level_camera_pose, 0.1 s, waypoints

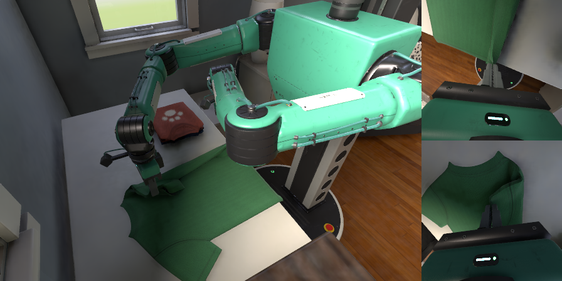R -169 589 432, 9 98 -16, -49 19 85, 4. L 77 562 649, 19 93 -32, -49 37 79, 2. Base. Camera 628, 0 67 74, 100 0 0
R458647358509598484451519585004 L519641412519593468451537579002 B500500500

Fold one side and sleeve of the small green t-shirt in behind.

R458648358510598483451519585005 L518643416521592466452540578001
